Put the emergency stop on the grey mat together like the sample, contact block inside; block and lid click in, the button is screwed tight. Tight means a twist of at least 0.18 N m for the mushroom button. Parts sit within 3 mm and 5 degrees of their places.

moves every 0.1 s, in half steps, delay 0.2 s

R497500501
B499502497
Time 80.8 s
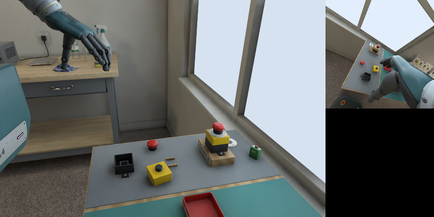C526 R447536393500600500600500502096t515488623i521606624m504606625r487607622l472604602e453481315

B495508491
B490516481
B485525471
B480533462
B476541454
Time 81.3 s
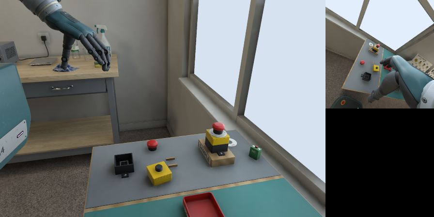C526 R446536395500600501600500499096t515488623i521606624m504606625r487607622l472604602e450481316

B474547447
B471552441
B469556436
B467560432
B467562430
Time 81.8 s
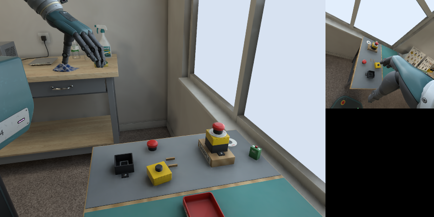C526 R441536407500600500598500480096t515488623i521606624m504606625r487607622l472604602e432481328

B466563429
B466563429
B467561430
B468558433
B470555437
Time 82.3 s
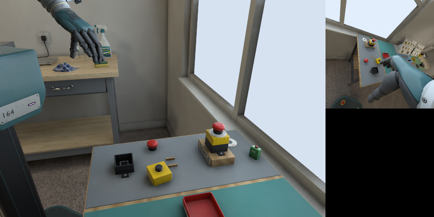C526 R439536424500600500590500456096t515488623i521606624m504606625r487607622l472604602e410481349

B472550443
B475544449
B479537457
B483530465
B487522475
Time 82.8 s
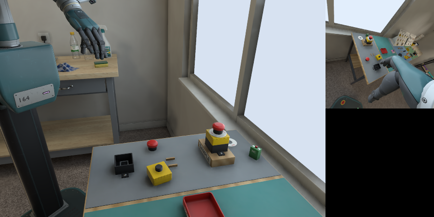C526 R440536438500600500578500438096t515488623i521606624m504606625r487607622l472604602e396481372

B491514484
B496506493
B500504496
B502508495
B502516490
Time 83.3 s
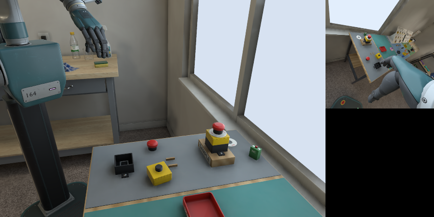C526 R441536443500600500574500433096t515488623i521606624m504606625r487607622l472604602e392481382

B502524485
B503531480
B504538477
B504543473
B505548470
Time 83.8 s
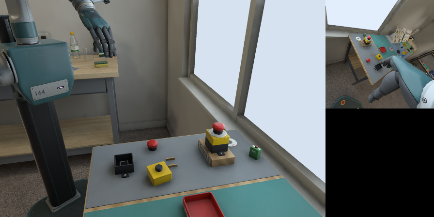C526 R449536446500600500571500429096t515488623i521606624m504606625r487607622l472604602e396481386

B506552467
B508557464
B508561461
B508564459
B508565459
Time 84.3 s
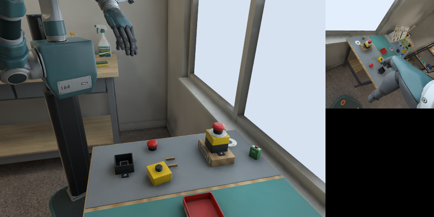C526 R469536453500600500562500421096t515488623i521606624m504606625r487607622l472604602e408481400

B509567458
B510568457
B510568456
B509568457
B508566458
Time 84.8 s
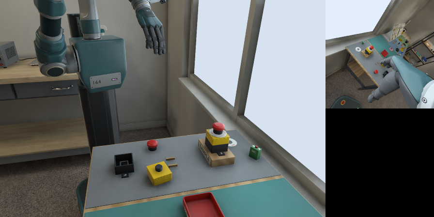C526 R496536458500600500549500413096t515488623i521606624m504606625r487607622l472604602e427481415

B508564459
B508561461
B508558463
B507554466
B506550469
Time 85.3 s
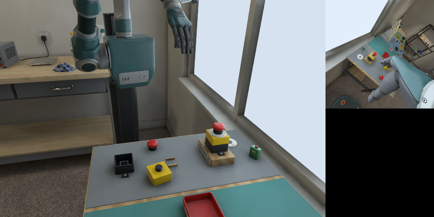C526 R523536459500600500535500406096t515488623i521606624m504606625r487607622l472604602e449481427

B505545472
B504539475
B503532479
B503525484
B502519488
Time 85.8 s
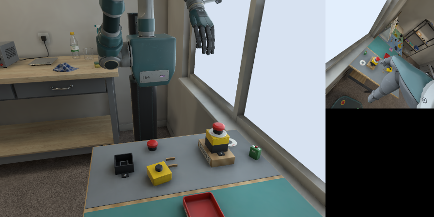C526 R540536458500600500526500403096t515488623i521606624m504606625r487607622l472604602e465481434

B501512492
B500506496
hold
hold
hold
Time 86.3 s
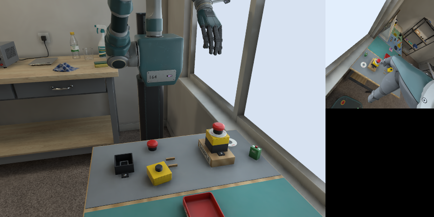C526 R547536457500600500522500402096t515488623i521606624m504606625r487607622l472604602e471481436

hold
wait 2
Ri501500500r500494501l500499500
Ri502500500m501500500r500467498l501482507
Rm502500500r502438474l505451500
Ri502500500m502500500r502443453l507437475
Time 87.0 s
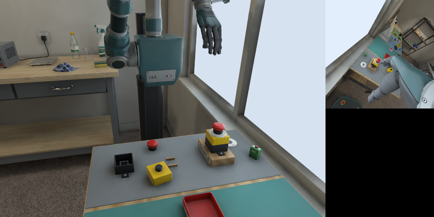C526 R547536457500600500522500403096t515488623i522605624m504606625r487603622l472603603e471481436

Rr503467451l505455455
Rr502492470l503482458
Rl500500480
Rr500500495l501500494
Rr500501496l501500497
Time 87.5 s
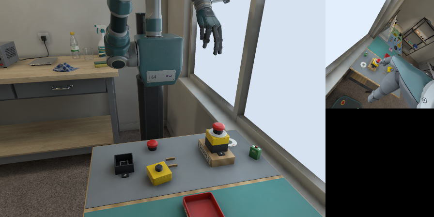C526 R547536457500600500522500402096t515488623i524605624m506606625r490539570l478539564e471481436

R501500501501498501500
R504502501503494503500
R507502498506492505500
R510504495508488510500
R514504494509482511500e505512486
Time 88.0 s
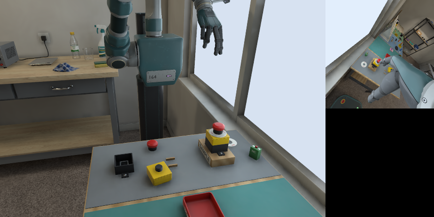C526 R547536457499600502525502403096t515488623i524605624m506606625r490540566l479539560e471482435

R515506492512478511500e505514483
R518506489515474513500e506520478
R519508485516470515500e509526476
R523510483518466513500e510532471
R525510479519462512500e510534468
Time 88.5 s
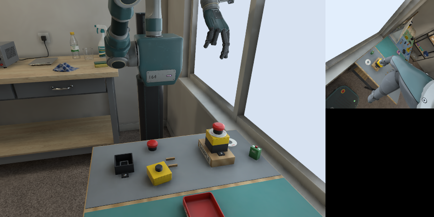C526 R550538454486598511541516410096t515488623i524605624m506606625r490540566l479539560e473486431

R526512475520458510500e511538467
R527514470520456508500e511540467
R527518465519454506500e511544467
R529522459519450503500e513548468
R529526453518448501500e513552468
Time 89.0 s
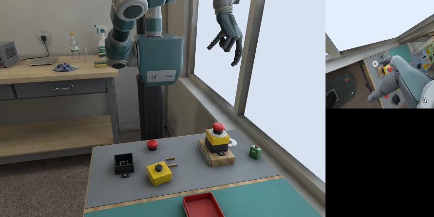C526 R557540448471593520568535436096t515488623i524605624m506606625r490540566l479539560e476495423

R529528451517448496500e510554468
R529534448515450492500e511554470
R529540445515450489500e511556473
R527544441512450487500e510558474
R526548439509450484500e510560477
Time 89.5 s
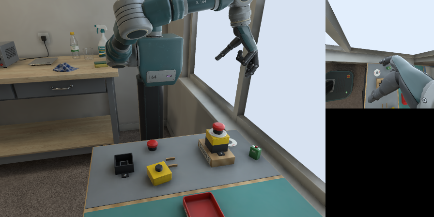C526 R564548435463591520589541479096t515488623i524605624m506606625r490540566l479539560e480508415

R524554441509452481500e510558480
R523558442508456480500e508558483
R520560442503460479500e506558484
R519562444500462479500e505556488
R516562447499466477500e507552490
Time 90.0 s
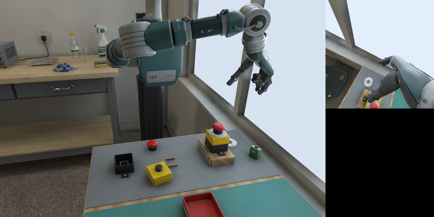C526 R571562418470594514594527522096t515488623i524605624m506606625r490540566l479539560e483523409

R515562451498468479500e507552493
R511560456496472480500e505548494
R510558460496474480500e503542497
R507552466495478482500
R506548470494482483500
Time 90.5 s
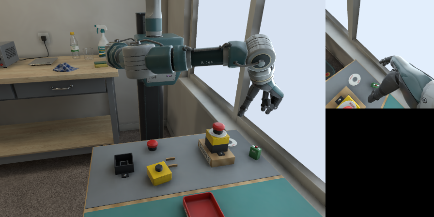C526 R576576405484598507588511546096t515488623i524605624m506606625r490540566l479539560e484537407

R503542476495484487500
R502536480495488490500e501522501
R502526486497490492500e507512501
R501518490497494494500
R501510496498496496500
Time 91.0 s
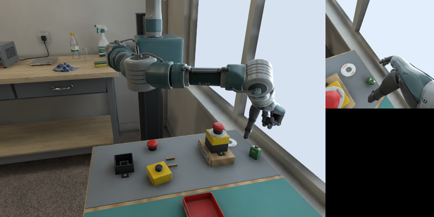C526 R578590397498600501580501560096t515488623i524605624m506606625r490540566l479539560e485545406

R500504500
hold
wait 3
R499498504
hold
hold
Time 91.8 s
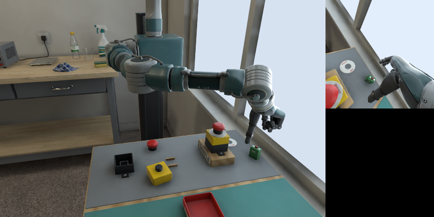C526 R578591395500600500578500562096t515488623i524605624m506606625r490540566l479539560e485547406

hold
R501520501500502500500t500505501i500492501m500495500
R504542501t500510501i500486501m500489500
R506560503500502500500t500511501i500486501m500488500
R503560503500502500500t500513500i500489500m500488500
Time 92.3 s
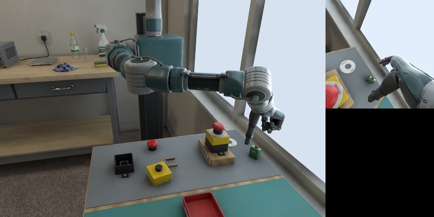C526 R578594396500600501579500562096t515490624i524601625m506604625r490540566l479539560e485547406

R500544503t500512500i500489500m500488500
R499524501t500513500i500489500m500488500
Rt500514500i500489500m500488500
R500502503t500512500i500495500m500488500
R500500503t500503500i500495500m500495500
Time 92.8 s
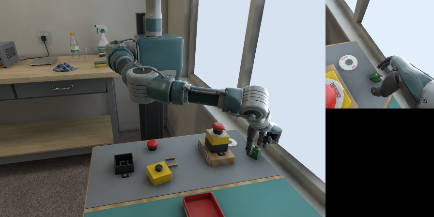C526 R579605395500600501579499561058t515509624i524581626m506584625r490540566l479539560e486555407

Rt500502500m500495500
Rt500501500
Rt500499500m500499500
Rt500504500i500494500m500495500
Rt500505500m500495500
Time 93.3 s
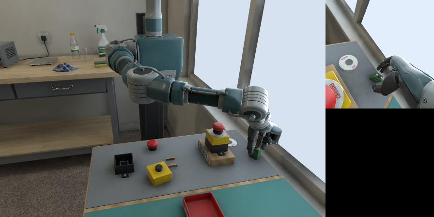C526 R579605396500600501579499561042t515518624i524575626m506574625r490540566l479539560e486555407

Rt500505500i500494500
Rt500505500i500494500m500495500
Rt500504500i500494500m500495500
Rt500504500i500494500m500495500
Rt500505500i500494500m500495500
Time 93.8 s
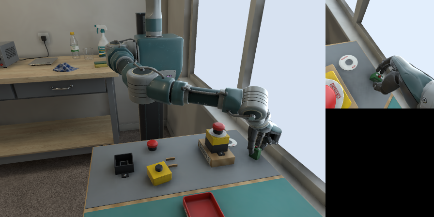C526 R579605396500600501579499561029t515523624i524567626m506568625r490540566l479539560e486555407

Rt500505500i500494500m500495500
Rt500505500i500493500m500495500
Rt499500500i500498500m500495500
Rm500497500
Rt501510497i499494497m500497498r500500499l500500499
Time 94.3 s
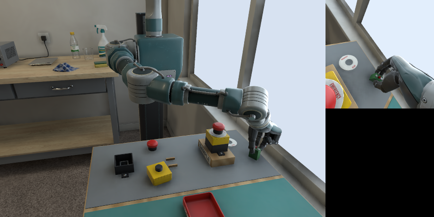C526 R579605396500600501579499561017t515528625i524559627m506561626r490540566l479539560e486555407

Rt502520494i498490496m500494496r500500497l500500497
Rt503526491i497487495m500491495
Rr500500497l501500497
R499496501r500500497l501501497
R497486503499502499500t503523493m499490496e496488496
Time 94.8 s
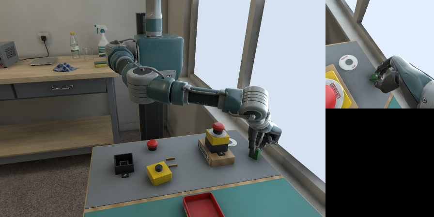C526 R579605395500600501579499561015t515529624i524558626m506560625r490540563l479539557e486555407

R493470502495502493500r500500497l500500498e478478488
R483444501489502485500r500500497l500500498
R469420501482502475500
R455400502473504464500
R445396504468506458500i498486495r499501498l500501498
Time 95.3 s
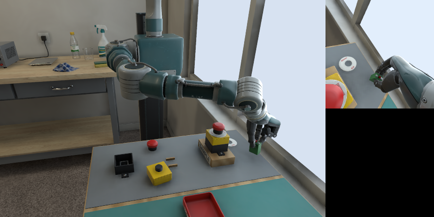C526 R577597395507600495580497560014t515530624i523559626m506560625r491540559l479540554e480551404

R435404503468506458500e368466488
R425422502473506467500
R409448498482510481500r500502499l500501499
R396474495491512492500
R386490491497514500500e388490525
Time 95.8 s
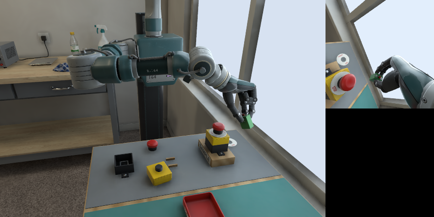C526 R561573394537587469581486557014t515530624i524558626m506560625r490541557l478541551e447541400

R381498491499516504500e391490533
R379500490499516507500e393498540
R379500490500514508500e397500547
R381500488502514507500
R381504488503516508500
